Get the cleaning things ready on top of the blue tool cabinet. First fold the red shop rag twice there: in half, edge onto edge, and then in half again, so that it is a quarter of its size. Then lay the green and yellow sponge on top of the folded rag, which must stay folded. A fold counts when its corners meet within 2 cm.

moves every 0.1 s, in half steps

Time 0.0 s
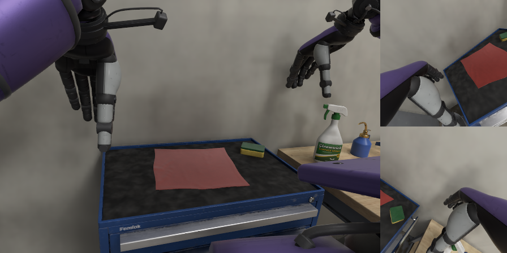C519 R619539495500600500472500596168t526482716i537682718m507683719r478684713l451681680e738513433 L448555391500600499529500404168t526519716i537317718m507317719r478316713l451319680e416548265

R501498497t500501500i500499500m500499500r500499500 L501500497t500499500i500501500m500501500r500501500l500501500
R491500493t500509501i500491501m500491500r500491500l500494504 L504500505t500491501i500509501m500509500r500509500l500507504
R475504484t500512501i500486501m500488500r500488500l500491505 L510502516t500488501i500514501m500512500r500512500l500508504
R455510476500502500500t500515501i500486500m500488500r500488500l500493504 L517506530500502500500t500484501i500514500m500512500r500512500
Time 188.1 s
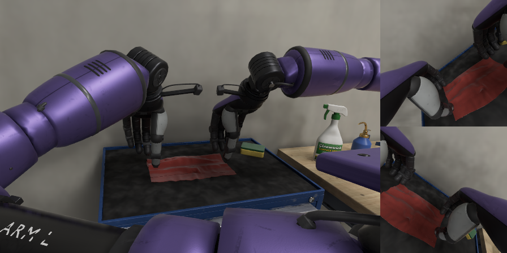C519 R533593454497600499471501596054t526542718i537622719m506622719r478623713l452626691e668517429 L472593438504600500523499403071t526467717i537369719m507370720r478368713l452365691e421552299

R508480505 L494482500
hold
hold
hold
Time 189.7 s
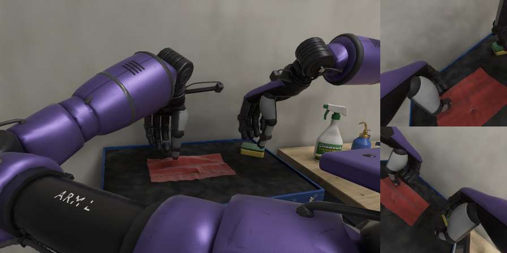C519 R561582457496600499458499591054t526542718i537622719m506622719r478623713l452626691e702512435 L489596452504600497524496403040t527451717i537384719m507384719r478382713l452379691e429553319

L534524507t500502501i500499501m500499501
R499496496 L523522504t500503501m500499500
L512520498
L508518493i500499500
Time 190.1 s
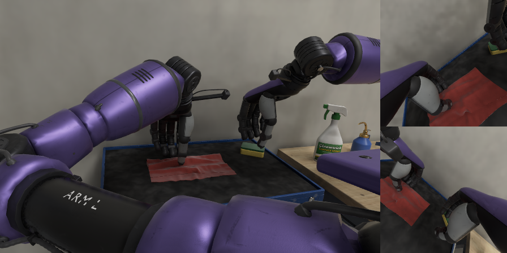C519 R561582457497600499458500591054t526542718i537622719m506622719r478623713l452626691e701512435 L494601453504600497524496403043t526453718i537384720m507383719r478382713l452379691e431555322

L504510492
L503504490
L503500486
L505500483
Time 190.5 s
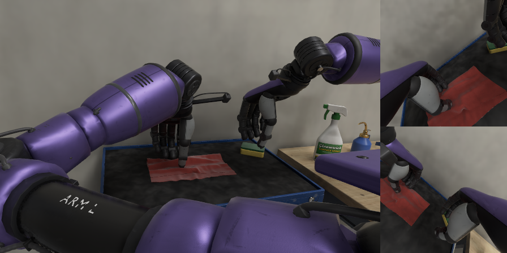C519 R561582457497600499458500591054t526542718i537622719m506622719r478623713l452626691e701512435 L494602451504600497524497403044t526453718i537383720m507383719r478382713l452379691e430556321

L506498483
L506498483
L506500483
L505500483500500500500
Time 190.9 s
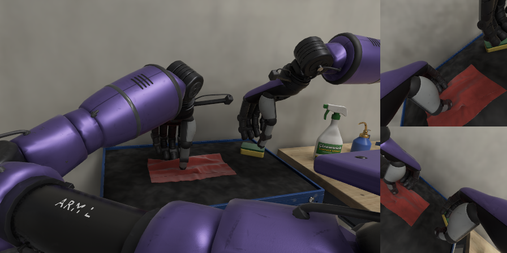C519 R561582457497600499458500591054t526542718i537622719m506622719r478623713l452626691e701512435 L495603448504600498524497403044t526453718i537383720m507383719r478382713l452379691e429556319

L503500486
L504500488502500499500
L504504492
L501506496
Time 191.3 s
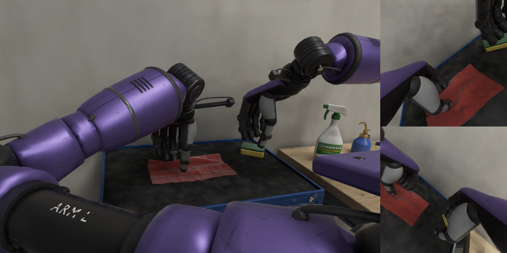C519 R561582457497600499458500591054t526542718i537622719m506622719r478623713l452626691e701512435 L496603446504600500524499403044t526453718i537383720m507383719r478382713l452379691e428557316

L501504497500500500500
hold
hold
Lt500504500i500495500m500495501r500496500l500496500
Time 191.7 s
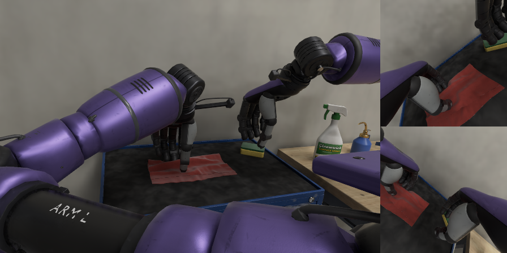C519 R561582457497600499458500591054t526542718i537622719m506622719r478623713l452626691e701512435 L496604446504600500524499403044t526453718i537383719m507383719r478382713l452379691e428557316

L501502496t500515500i500485500m500485501r500488500l500487500
L502502493t500520500i500479500m500478501r500485500l500485500
L504502492500500500500t500517499i500481499m500479500l500489500
L504504492t500505500i500491499m500485500
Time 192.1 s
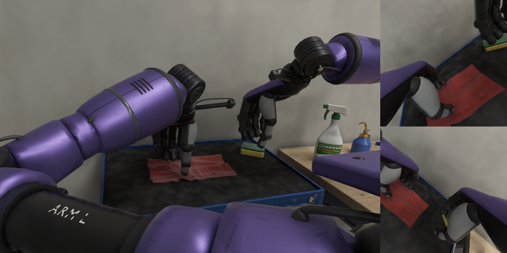C519 R561582457497600499458500591054t526542718i537622719m506622719r478623713l452626691e701512435 L496603446504600501524500403081t526472718i537363719m507365719r478367713l452364691e428557316

L504504492t500498500i500502500
L503502490t500491500i500502500m500499500r500501500l500501500
L503502490t501484498i500506500m500505500
L503502490t501477497i500509500m500509500
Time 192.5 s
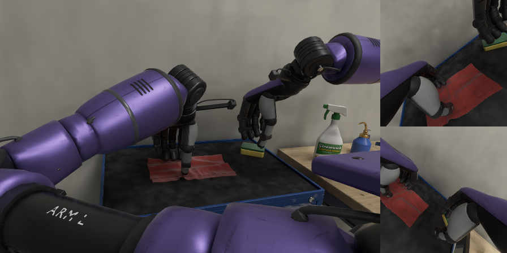C519 R561582457497600499458500591054t526542718i537622719m506622719r478623713l452626691e701512435 L496604444503600501524500403071t527461716i537365719m507362718r478367713l452364691e427557315

L503502490t501478496i499511499m500509499
L503502490t501488498m500507500r500502500l500502500
L504502492t500499501i500503500m500505501r500505500l500505500
L504500492t499506502i500500501r500506500l500506500
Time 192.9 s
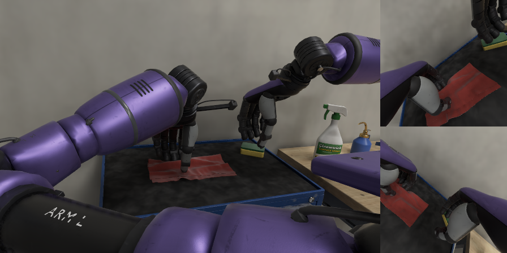C519 R561582457497600499458500591054t526542718i537622719m506622719r478623713l452626691e701512435 L497604443503600501524500403048t527446715i536374718m507371718r478370713l452367691e427558314

Lt499507502m500502501r500506500l500505500
Lm500502500r500504500l500504500
Lt500504501i500499500r500503500l500503500
Lt500504501
Lt500504501m500500501
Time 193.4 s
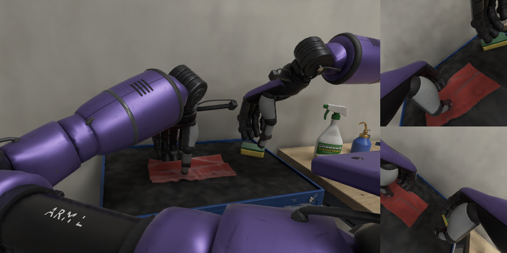C519 R561582457497600499458500591054t526542718i537622719m506622719r478623713l452626691e701512435 L497604443504600501524500403055t526454717i536373719m507373718r478376713l452372691e427558314

Li501498500
Lt500502501
Lt500502501
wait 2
L501490497l500501500
L499472498497500499500e508488521
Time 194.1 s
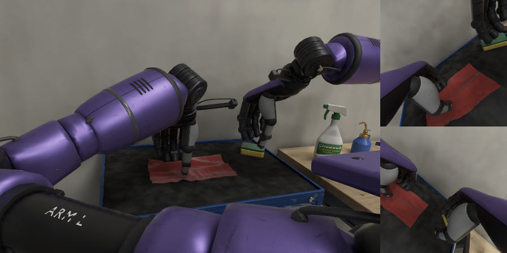C519 R561582457497600499458500591054t526542718i537622719m506622719r478623713l452626691e701512435 L497603442504600500524499403058t526457718i537371719m507373719r478376713l452373691e427557314

L479454501497500499500
L456444503496500499500t500510500i500498501m500496500r500492500l500492500
L434450501t500512500i500496501m500494500r500490500l500489500
L427462497
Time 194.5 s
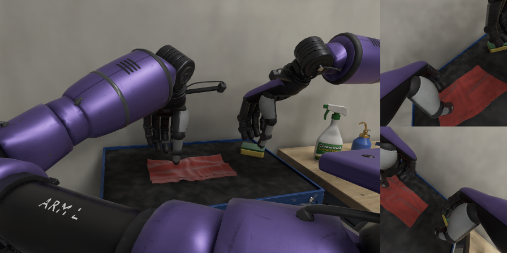C519 R561582457497600499458500591054t526542718i537622719m506622719r478623713l452626691e701512435 L487592443504600497523496403072t526466718i537368720m507368719r478368713l452364691e426552313

L435478492
L452488490
L474494493t500501500
L492498496
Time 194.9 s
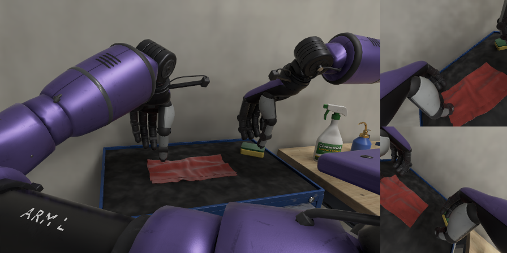C519 R561582457497600499458500591054t526542718i537622719m506622719r478623713l452626691e701512435 L478590442505600497523496403075t526469718i537368720m507367719r478366713l452362691e424551307

hold
hold
R484500502t500502500i500498500m501498500r500497500l500498500 L498498501500504500500t500497500i500504500m500503500r500503500l500503500
R465502509t500505500i500496500m501496500r500495500l500495500 L493498505500508500500t500488500i500513500m500511500r500511500l500511500
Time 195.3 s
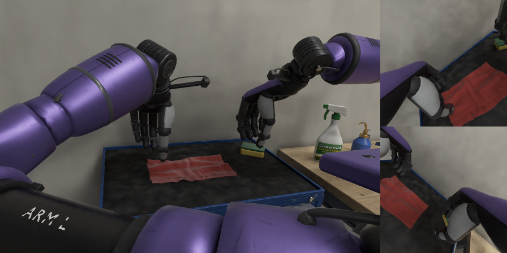C519 R559582457497600499458500591052t526543718i537621719m507621719r478621713l452625691e700512435 L478590442504600497522496402072t526468718i537370720m507368719r478368713l452364691e424551307

R446506515499498498500m500496500 L488500509500512500500t500487500i500514500m500512500r500512500l500512500
R436510517499496498500t500501500i500500501m499500500 L488502509500514500500t500488500i500507500m500512500r500512500l500512500
R433514514t501508498i500496499m500498499 L492502507502514499500t500497500i500504500m500505500r500505500l500505500e504502511
R433518509501498504500t500502500i500499500m500499500 L494502506502514499500t500497500m500504500r500503500l500504500e503504509
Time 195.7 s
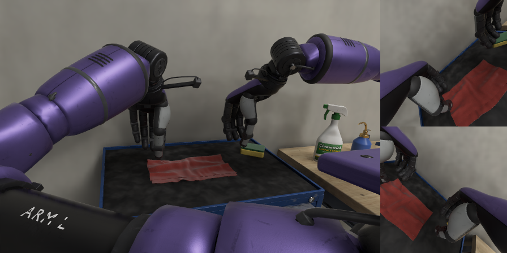C519 R545585461500600495456504590042t527549717i537617719m507618718r478618713l452621691e686514434 L475591445504600496511496401048t526455718i537381720m507381719r478381713l452377691e423551307

R434522507501498504500t500508499i500496499m500497500 L493504505503514501500t500497499i499505499m500501500e507514514
R436524504t500511498i500494499m500497500 L495506504504514499500t500498500i500501500m500501500l500501500e507518514
R435528496504498505500t500496501i500500501m500500501 L494510502502514499500
R438534488504496505500i500502501 L496514499502514499500i500499500
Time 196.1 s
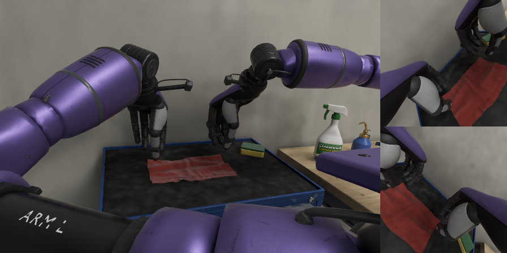C519 R531591462501600494454506589036t527553717i537614719m507616719r478618713l452621691e672517431 L474594446503600496499496400044t526453718i537383720m507383719r478382713l452379691e423552306

R439536486i500504501 L500516500502510499500
R445538484m500501500 L502522499502508499500
R458536483 L501524497
R469532486 L499524496
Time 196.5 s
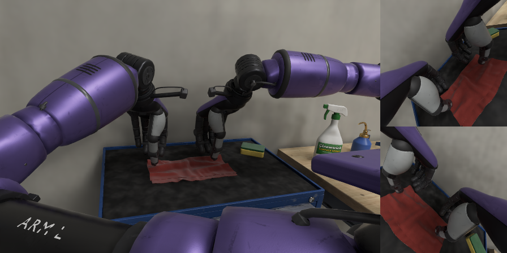C519 R520599459500600494454505588044t527547718i537617720m507617719r478618713l452621691e661522427 L474599446503600496494496400044t526454718i537383719m507383719r478382713l452379691e423554305

R486524490 L503520497
R497518492 L504516494
R505510490 L503510490
R506504487 L504504488
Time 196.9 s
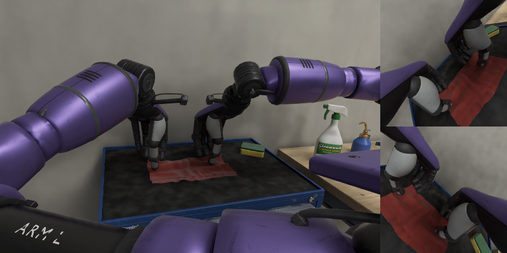C519 R519603458499600496454503589044t527547718i537617720m507617719r478618713l452621691e660524427 L474602445503600497494497400044t526453718i537383719m507383719r478382713l452379691e423556303

R505500485 L503500486
R505500483 L505500483
R506500483 L506500483
R506500481 L506500483
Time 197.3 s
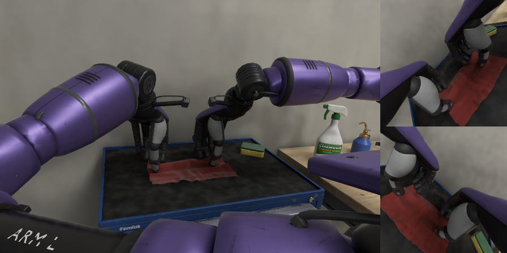C519 R520603455498600496454502589044t527547718i537617720m507617719r478618713l452621691e662524428 L475603442503600497494497400044t526453718i537383719m507383719r478382713l452379691e422556300

R506498483 L505498483
R505498485 L505498485
R503500486 L503500486500500500500
R503504486500500500500 L502502489
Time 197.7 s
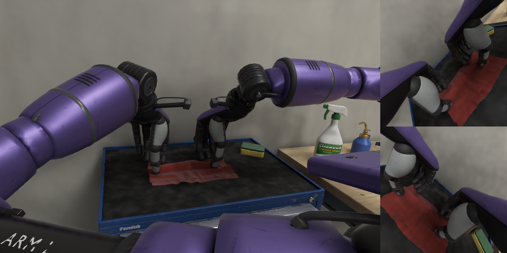C519 R521603452498600496454502589044t527547718i537617720m507617719r478618713l452621691e662523428 L476603439503600498494498400044t526454718i537383719m507383719r478382713l452379691e421556298

R503504490502500499500 L501504491502500499500e504504511
R501504496503500501500 L502504495e505506513
R501504497 Le505504519
R501504497
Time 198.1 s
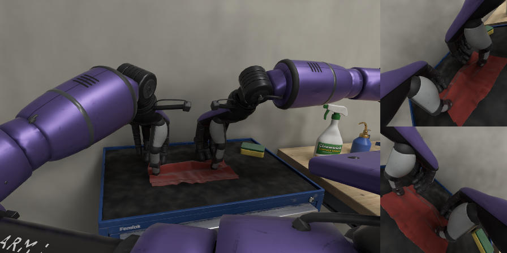C519 R521604452497600498454501589044t526547718i537617719m507617719r478618713l452621691e663524428 L476604439503600499494499400044t526453718i537383719m507383719r478382713l452379691e421556296

hold
Li500499500
L501502497502500499500
hold
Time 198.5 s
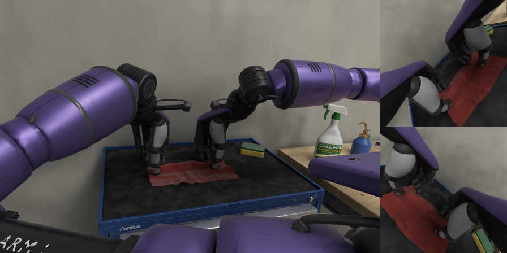C519 R521604452497600497454501589044t527547718i537617719m507617719r478618713l452621691e663524428 L476604439503600499494499400044t526453718i537382719m507383719r478382713l452379691e420556296

R501504497499500498500t499500500 L501502497504500499500t501500499m499500500
hold
Li500501500
Lm501500500
Lt501499500m501501500r500506500l500506500
